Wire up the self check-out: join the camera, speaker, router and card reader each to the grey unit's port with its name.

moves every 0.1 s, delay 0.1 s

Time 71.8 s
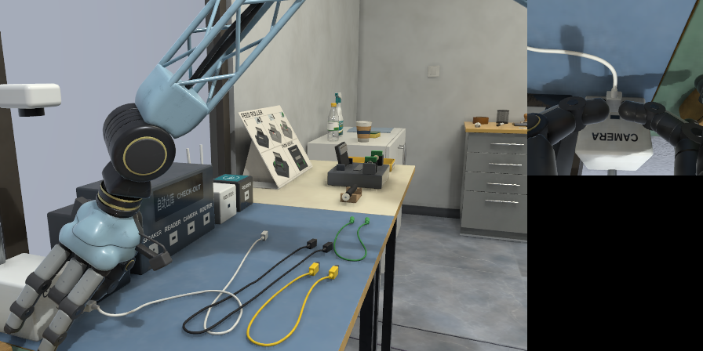C512 R431579409460590517461500408010t500481658i530597675m500514660r470597675e545439402

R491502502
R493501502
R494501502
R495500502
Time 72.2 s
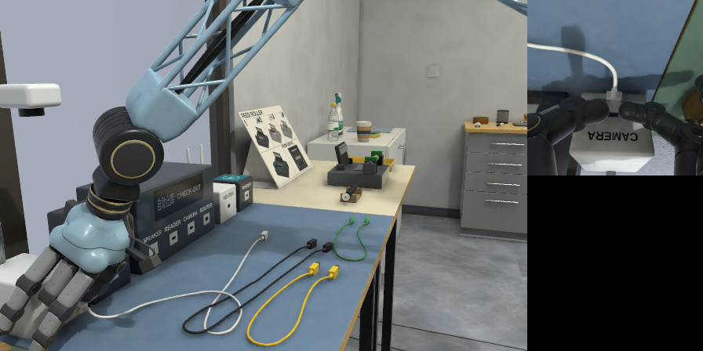C512 R428579410460590517461500408010t500481658i530597675m500514660r470597675e543441403

R495500502
hold
R498500501
hold
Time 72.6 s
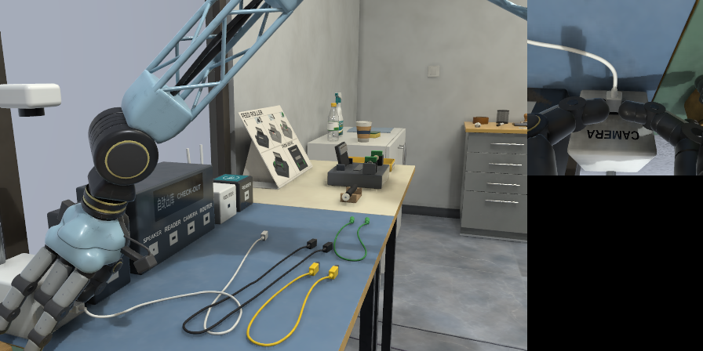C512 R426579411460590517461500408010t500481658i530597675m500514660r470597675e543443404

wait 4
R499500501
hold
R498500501
R498499501
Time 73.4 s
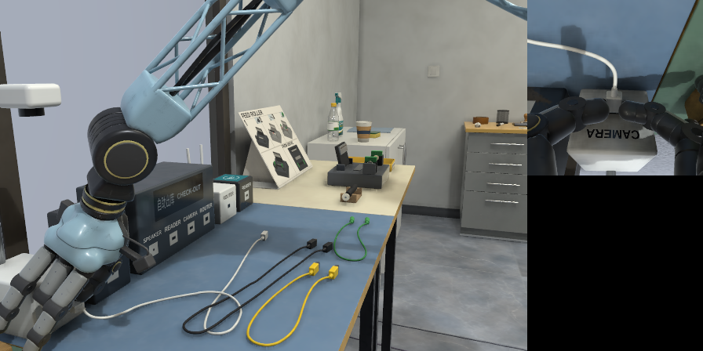C512 R426579411460590517461500408010t500481658i530597675m500514660r470597675e543443404

R498500501
R497500501m500494497
R497500501i500499501m500493496r500499501
R497500502t500505497i500498501m500492495
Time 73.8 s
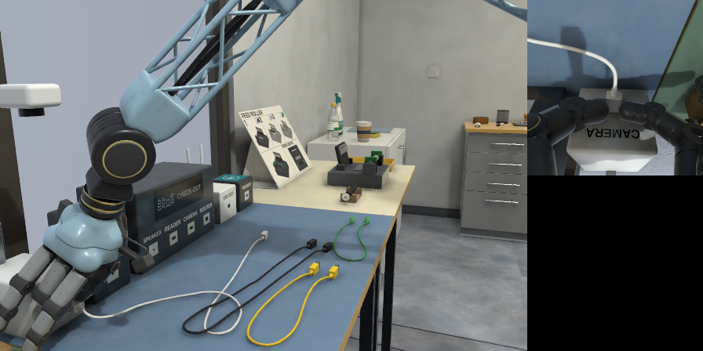C512 R425579411460590517461500408010t500481658i530597675m500514660r470597675e542443405

R497500502t500506497m500490495r500498501
R497500502t500507496m500489494
Ri500499500m500488494
R497501501
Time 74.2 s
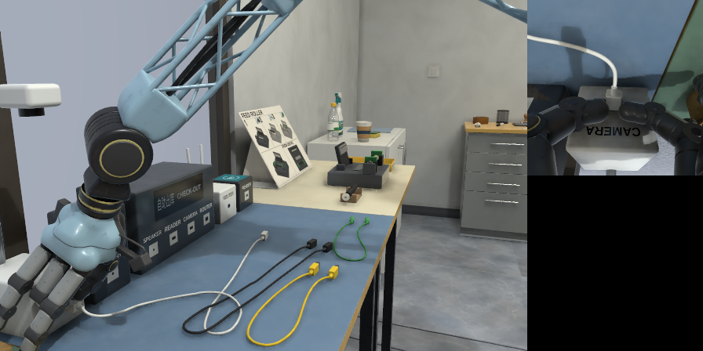C512 R425579411460590516461500408010t500481658i530595676m500514660r470595676e542444405

Rt500508496
R497501501
hold
R499500501
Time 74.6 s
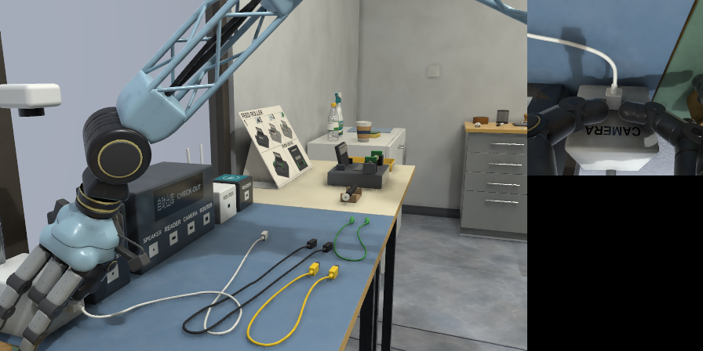C512 R424579412460590517461500408010t500481658i530595676m500514660r470595676e542444405

hold
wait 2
Rt500511493i500502499m500483490r500502499
R501501500t500515491m500478486r500501500
Ri500501500
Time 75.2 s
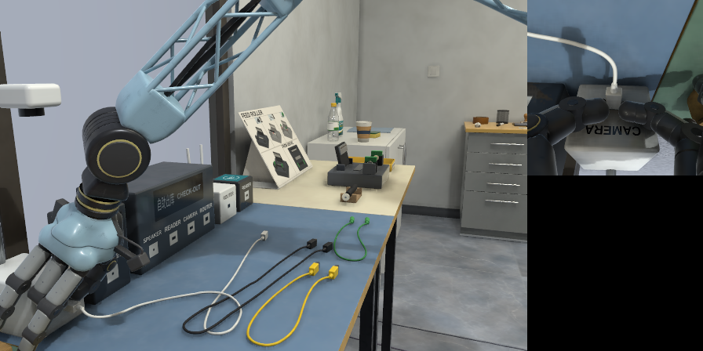C512 R424579412460590516461500408009t500481659i530596675m500514660r470596675e542444405

Ri500499501m500479487r500498501
R501502500t500511494i500496502m500484492r500496502
Rt500508495m500487494
Rt500510494i500498501m500485492r500498501
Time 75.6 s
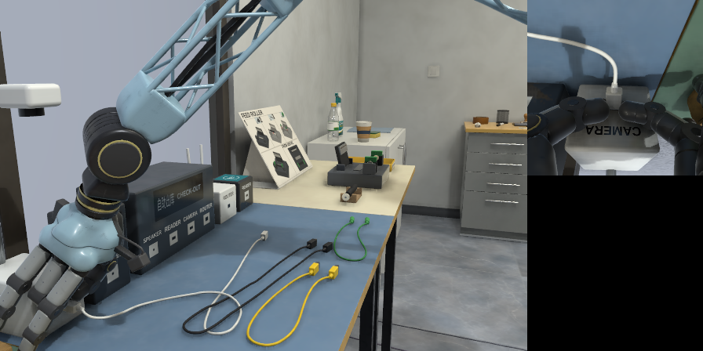C512 R424579412460590517461500408009t500482659i530593677m500514660r470593677e542444405

Rt500511493m500483490r500500499
Rt500513492i500501500m500481488r500501499
Rt500512493m500481489
Rm500480488
Rt500514491m500478486
Rt500515491m500476485
Rr500501500
hold
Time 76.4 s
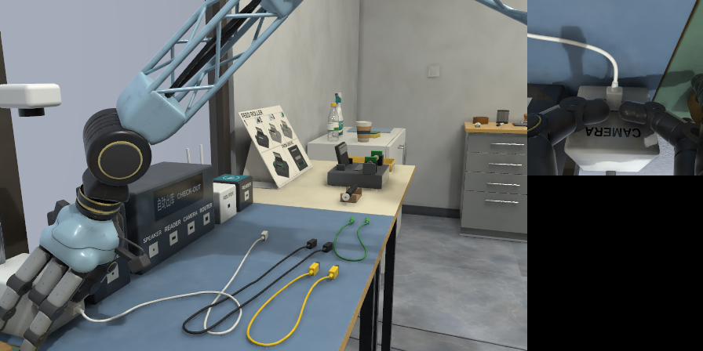C512 R424580411460590517461500408009t500482659i530594677m500514661r470595676e542444405

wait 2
R500499501
hold
R499499501
R498499501
R497499502
R496499502
R496499502
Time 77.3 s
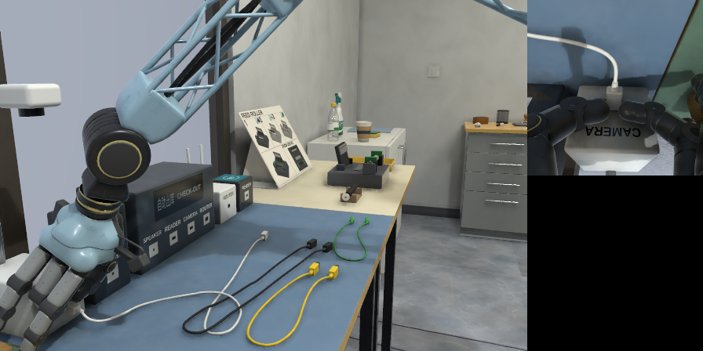C512 R424579412460590517461500408009t500482659i530594677m500514661r470595676e542445406

R495499502
hold
R495499502
hold
R495500503
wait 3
R494500503
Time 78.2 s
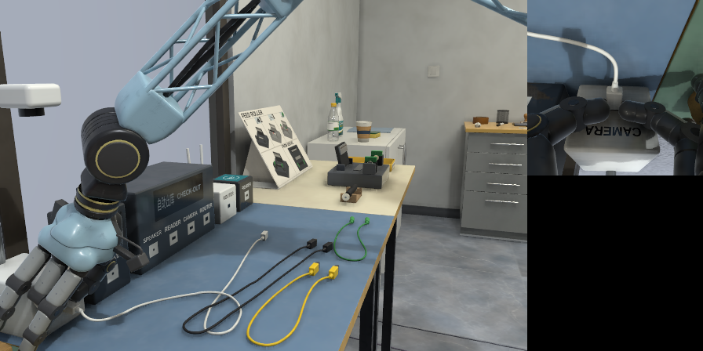C512 R424579412460590517461500408009t500482659i530594677m500514661r470595676e541445406

hold
R493500503
R494500503
R494500503
